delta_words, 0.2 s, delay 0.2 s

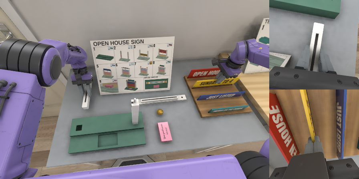R 473 545 431, 0 100 0, 11 0 -99, 5. L -266 574 354, 4 87 -49, -100 0 -9, 25. Base. Head -6 56. Camera 1384, 0 83 56, 100 0 0

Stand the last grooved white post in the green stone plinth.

R up 24 tipaway 0 close 5 L up 24 tipaway 0 close 25 B500500500
